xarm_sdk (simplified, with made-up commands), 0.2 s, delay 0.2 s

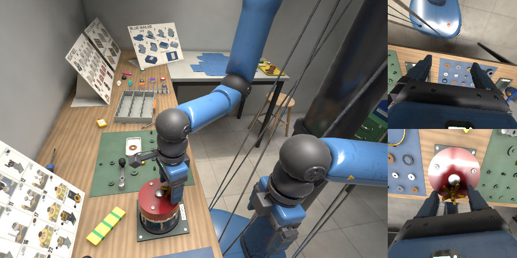R 351 33 143, 0 0 -100, 29 -96 0, 68. L 159 202 192, 0 0 -100, 0 100 0, 94. Base. Camera 407 399 645, -22 -76 -61, -97 21 9
right.set_servo_cartesian([351.1, 33.5, 142.9, -179.9, -0.1, 16.8])
right.set_gripper_position(618)
left.set_servo_cartesian([159.2, 201.7, 192.2, 180.0, 0.0, 180.0])
left.set_gripper_position(850)
base.move(0.0, 0.0, 0.0)

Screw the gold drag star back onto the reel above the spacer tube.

right.set_servo_cartesian([351.2, 32.9, 143.6, -179.9, -0.1, 16.8])
right.set_gripper_position(138)
left.set_servo_cartesian([159.2, 201.8, 192.2, 180.0, 0.0, 180.0])
